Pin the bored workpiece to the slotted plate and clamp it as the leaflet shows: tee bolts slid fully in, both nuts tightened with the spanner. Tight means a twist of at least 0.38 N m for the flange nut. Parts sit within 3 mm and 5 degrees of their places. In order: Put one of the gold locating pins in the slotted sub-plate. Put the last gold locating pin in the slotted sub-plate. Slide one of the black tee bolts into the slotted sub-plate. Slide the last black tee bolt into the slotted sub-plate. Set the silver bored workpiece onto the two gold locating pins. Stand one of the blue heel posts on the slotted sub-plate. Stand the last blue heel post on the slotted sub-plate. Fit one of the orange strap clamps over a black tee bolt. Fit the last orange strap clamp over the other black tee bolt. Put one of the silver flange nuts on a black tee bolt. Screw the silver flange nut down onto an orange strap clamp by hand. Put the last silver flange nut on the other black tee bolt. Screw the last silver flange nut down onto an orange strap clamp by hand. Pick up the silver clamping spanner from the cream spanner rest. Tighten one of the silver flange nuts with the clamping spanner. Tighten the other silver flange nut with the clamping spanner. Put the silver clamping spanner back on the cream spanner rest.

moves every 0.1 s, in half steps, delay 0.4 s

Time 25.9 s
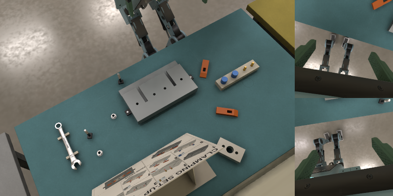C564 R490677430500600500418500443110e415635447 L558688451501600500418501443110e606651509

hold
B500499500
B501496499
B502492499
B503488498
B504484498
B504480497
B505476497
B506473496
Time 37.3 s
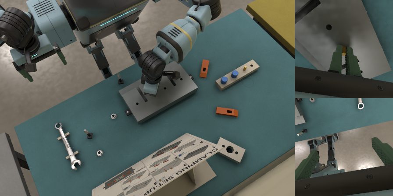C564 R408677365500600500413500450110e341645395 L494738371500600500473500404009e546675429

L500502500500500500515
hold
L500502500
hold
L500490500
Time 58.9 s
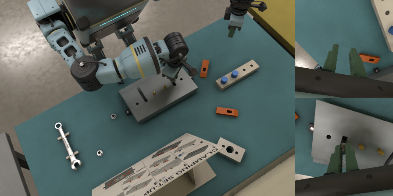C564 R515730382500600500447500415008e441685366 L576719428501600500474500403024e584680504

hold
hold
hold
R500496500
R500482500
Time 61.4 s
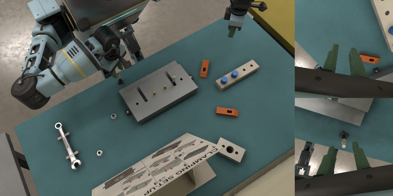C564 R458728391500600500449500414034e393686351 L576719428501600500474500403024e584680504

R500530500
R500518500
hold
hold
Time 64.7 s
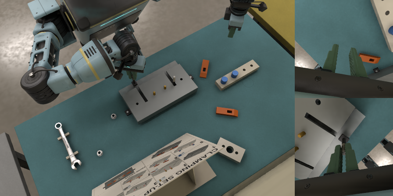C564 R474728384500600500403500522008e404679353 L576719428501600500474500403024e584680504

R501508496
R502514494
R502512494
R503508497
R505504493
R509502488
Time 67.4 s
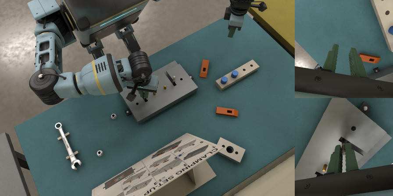C564 R485731364500600499403500522014e409682353 L576719428501600500474500403024e584680504

R492452497
R476434489
R446434478
R413448464
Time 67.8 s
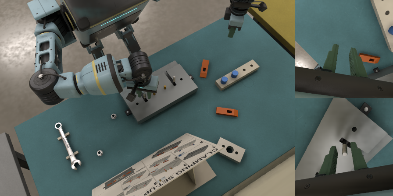C564 R485730364500600499403500522028e409682353 L576719428501600500474500403024e584680504

R391468455e394494497
R381482452e388500503
R379492451e388510510
R379498451
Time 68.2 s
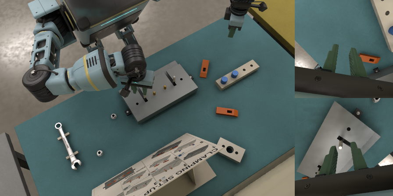C564 R479718362500600499403500522028e404677353 L576719428501600500474500403024e584680504

R381500452
R383504453
R385508453502500501500
R389516455e416524537
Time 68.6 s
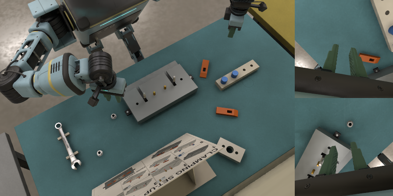C564 R455713351500600499402501522028e380677353 L576719428501600500474500403024e584680504

R413522464e434518533
R448526479
R478522490
R495512496
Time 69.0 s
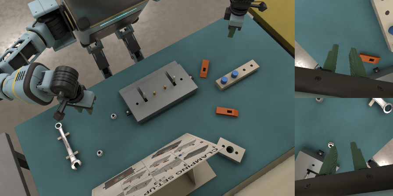C564 R429714341501600500402501522028e358683359 L576719428501600500474500403024e584680504

hold
hold
hold
B504499500
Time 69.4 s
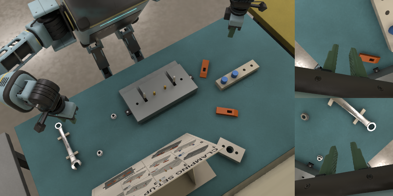C564 R416719336500600500402500522028e348687364 L576719428501600500474500403024e584680504

B514497500
B528493500
B542489500
R501504492 B552486500
B557486500
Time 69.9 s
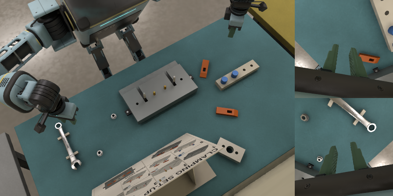C564 R416719335500600500402500522028e348687363 L576719428501600500474500403024e584680503

B556486500
B551487500
B541489500
B529493500
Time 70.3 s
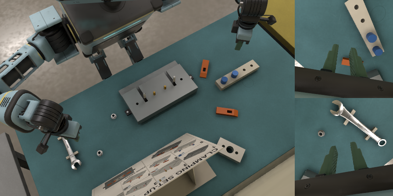C564 R421719316500600500402500522028e353687347 L582719408501600500474500403024e588680487

B514497500
hold
hold
hold
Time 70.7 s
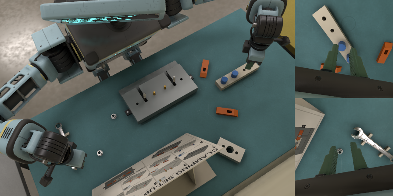C564 R427719294500600500402500522028e359687325 L588719387501600500474501403024e595680465

hold
hold
hold
hold
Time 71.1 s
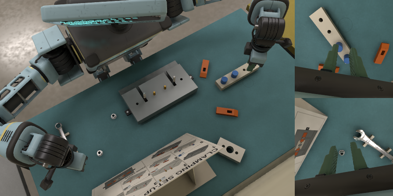C564 R428719294500600500402500522028e360687322 L588719387501600500474500403024e596680462

L496488492
L493478478500502500500
L483474447499506502500
L472478415500510504540
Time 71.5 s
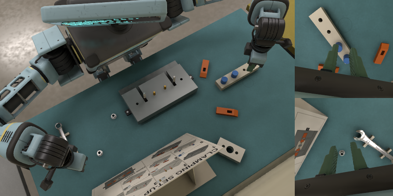C564 R428719293500600500402500522028e360687322 L588719386501600500474500403024e596680462

L464486395500512504540
L463492388499512504540e476470393
L461494385499512504539
L461496385499512504500
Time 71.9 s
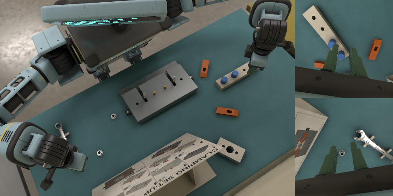C564 R428719293500600500402500522028e360687322 L586714378500600500471500404024e595677456

L460502383498512506500
L460508383498512506500
L461518385499512504500
L464530389497512503500
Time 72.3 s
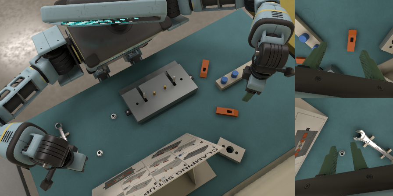C564 R428719293500600500402500522028e360687322 L578713354496600501463499407077e591671433

L468550396497512503500
L471568410497510503500
L479586437497506501500
L490592462498504499500
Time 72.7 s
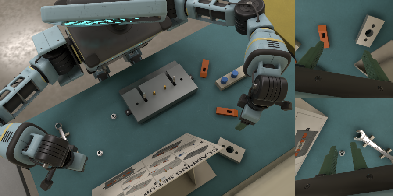C564 R428719293500600500402500522028e360687322 L569715329492600501455497411080e579672408

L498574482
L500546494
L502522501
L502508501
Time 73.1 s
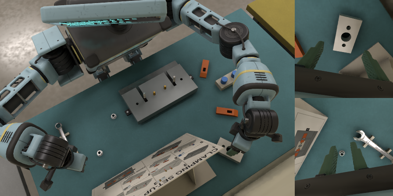C564 R428719293500600500402500522028e360687322 L563731312490600500449495414080e565681390

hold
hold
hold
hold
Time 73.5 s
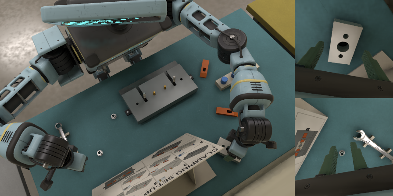C564 R428719293500600500402500522028e360687322 L563740311491600500448495414080e564687388

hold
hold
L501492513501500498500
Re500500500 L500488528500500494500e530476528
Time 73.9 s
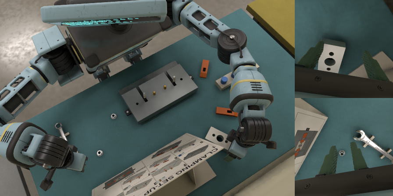C564 R428719293500600500402500522028e360687322 L563740311491600500449495414080e564687389

L499490549500500489500
L493496564499502485500
L476500549500502489500
L456502520500500494500
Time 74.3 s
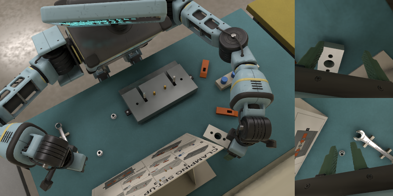C564 R428719293500600500402500522028e360687322 L564739313492600500449496414080e566687390

L459510502
L477516500
L494512500
L498504499
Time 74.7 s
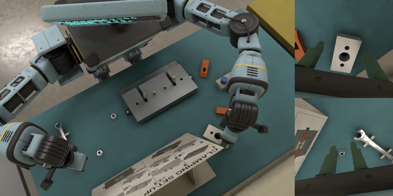C564 R428719294500600500402500522028e360687322 L560738323500600499448500415080e575681400

L498500499
hold
L499502502
L495510507
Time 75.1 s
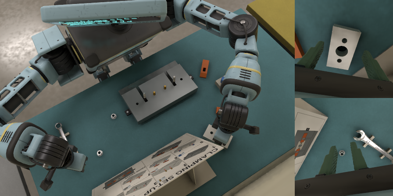C564 R428719293500600500402500522028e360687322 L556740323501600500448500415080e574681399

L491522512
L492530510
L496532505
L500522500
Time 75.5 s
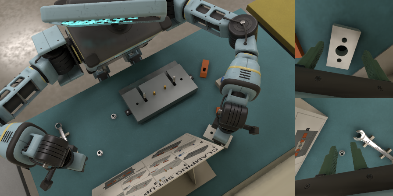C564 R428719293500600500402500522028e360687322 L555741323501600500448500415080e574681399

hold
hold
L500498500500500500470
hold
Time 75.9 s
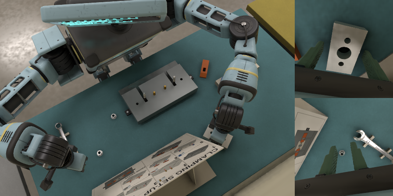C564 R428719293500600500402500522028e360687322 L554747325501600500448500415080e575684399

hold
hold
hold
hold
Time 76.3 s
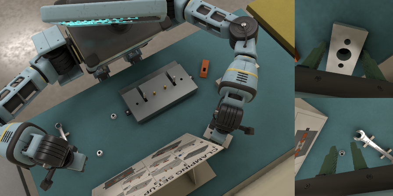C564 R428719293500600500402500522028e360687322 L554747325501600500448500415064e576684399

L500482500
L499458504
L497424514
L495406532e507446526
L491424559
L486458578
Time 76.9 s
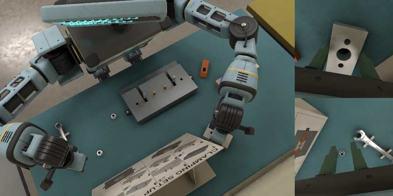C564 R428719293500600500402500522028e360687322 L554746325501600500448501415056e575684399

L481484563
L475496533
L474506501
L477510481
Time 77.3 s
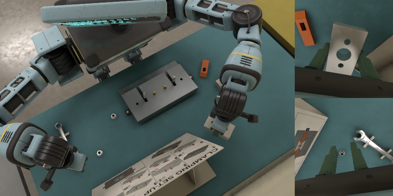C564 R428719293500600500402500522028e360687322 L553730332501600499448500415056e578675406

L487506484
L496500494
hold
hold
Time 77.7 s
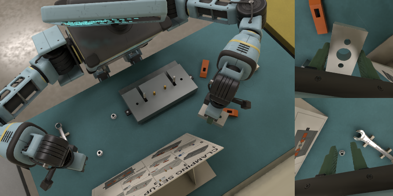C564 R428719293500600500402500522028e360687322 L548729340501600500448500415056e581673410

B499501500
B491504500
B477509500
B463514500
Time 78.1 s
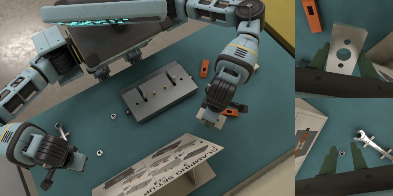C564 R428719293500600500402500522028e360687322 L547730338501600500448500415056e580674408

B456517500
B457517500
B467514500
B482508500
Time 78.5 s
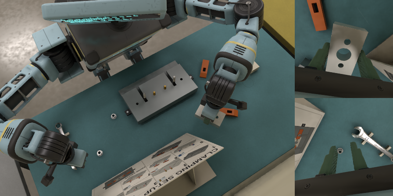C564 R427719299500600501402500522028e360687327 L546730344501600500448501415056e579674413

L502502494502500501500
L500502494
hold
hold
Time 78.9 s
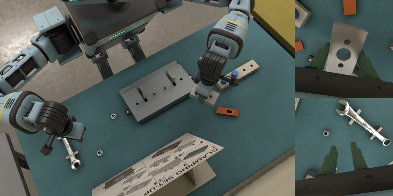C564 R424718319500600500402500522028e357687345 L543729363501600499448500415056e576674431

hold
hold
hold
L498484499
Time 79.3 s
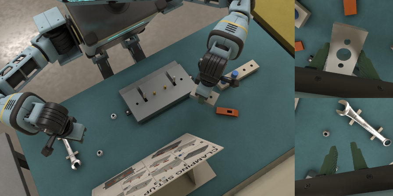C564 R424719317500600500403500522028e357687346 L543730362501600500448501415056e576674432

L492466504500494500500
L467450509500478500500
L438448518500458500500
L410462524500440500500
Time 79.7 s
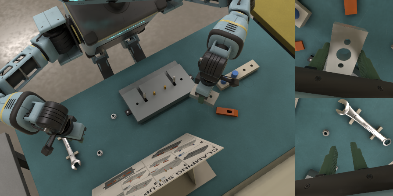C564 R424719318500600500402500522028e357687346 L543730362501600500448501415056e576674433

L393480529500426500500e462456482
L386492532500420500500e456454480
L386498532499420502500e453458478
L396508528499426502500e451466476
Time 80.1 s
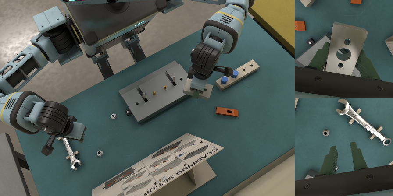C564 R424719318500600500402500522028e357687346 L534720365501600500469500405056e574669432

L413518523500436500500e453474476
L445532516500460500500e471492481
L476544508499482502500e491512484
L493544502e500518487
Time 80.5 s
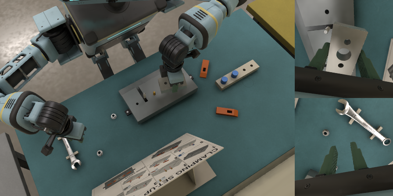C564 R424719318500600500402500522028e357687346 L510719371501600500526500403056e565660428

L500536500e501514492
L501518498
L500504500
hold
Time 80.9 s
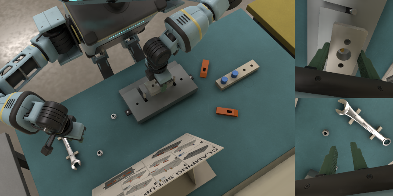C564 R424719318500600500402500522028e357687346 L499727374501600500550500413056e558658423

hold
L502502501
L504506501501498498500
L504508501
L502506501
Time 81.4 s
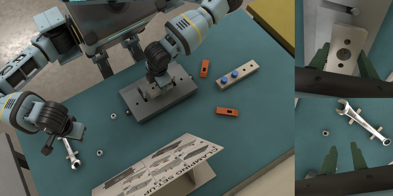C564 R424719318500600500402500522028e357687346 L499731374501600500549500413056e558660422

L500508500
L500512500
L500516500
L500516500
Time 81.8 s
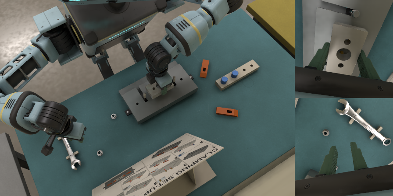C564 R424719318500600500402500522028e357687346 L500732374501600500550500414056e559660422

L500518500
L500518500
L500510500
hold
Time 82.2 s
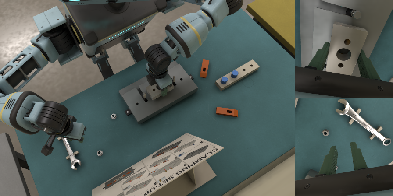C564 R424719318500600500402500522028e357687346 L500735374501600500550499413056e559661421

hold
L500502500500500500516
hold
hold
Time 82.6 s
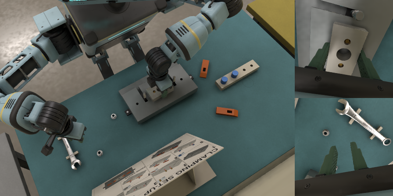C564 R424719318500600500402500522028e357687346 L500738374501600500550500413056e559663420

hold
L500490500
L500474500
L508452501
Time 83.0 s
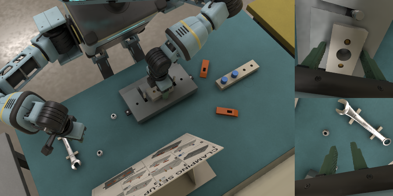C564 R424719318500600500402500522028e357687346 L500739374501600500550500413072e559663420

L524430505e510468529
L553430511500500500472e534470551
L591450519e557488566
L615476523e574516572
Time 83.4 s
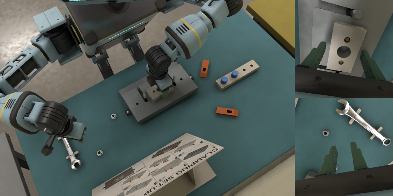C564 R424719318500600500402500522028e357687346 L500735374501600500550500413072e559662421

L623492524e579542570
L627500526e571542573
L625500525
L625500525
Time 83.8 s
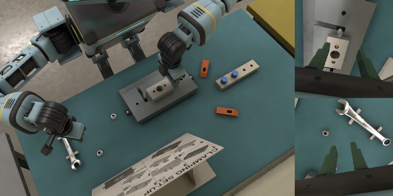C564 R424719318500600500402500522028e357687346 L515722377501600500550499414049e566657431

L625500525500502500500
L625502525e531522567
L627506526
L613524523
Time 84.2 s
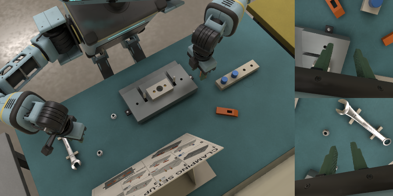C564 R424719318500600500402500522028e357687346 L542722383501600500550500413044e581665447

L589550518
L558560511
L526552503
L506534500
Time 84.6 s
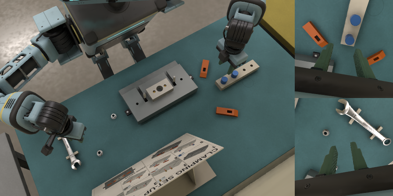C564 R424719318500600500402500522028e357687346 L569723389500600500549500413044e588671462

hold
hold
hold
hold
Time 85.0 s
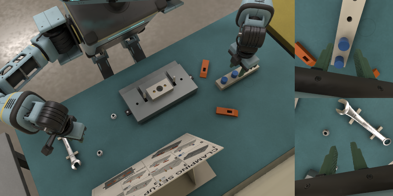C564 R424719318500600500402500522028e357687346 L579734391500600500549500413044e591678467

L500512500
L500524500
L502530501500498500500e501504503
L502528501
L500516500
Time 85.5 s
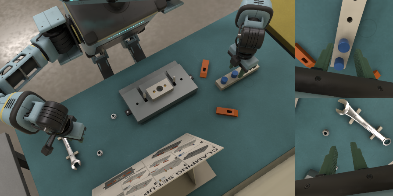C564 R424719318500600500402500522028e357687346 L579735391501600500549500413044e591679468

hold
hold
L500498500500500500477
hold
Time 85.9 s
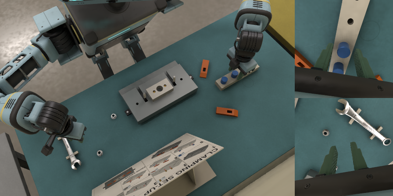C564 R424719318500600500402500522028e357687346 L580740391501600500550500413044e592680468

hold
hold
hold
hold
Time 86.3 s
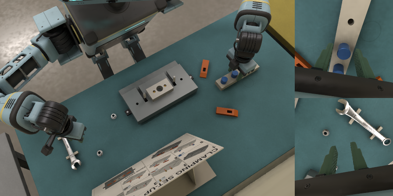C564 R424719318500600500402500522028e357687346 L580741391501600500550500413039e592681467

L500484500
L500460500
L500426500
L498400499
L490392498e487456495
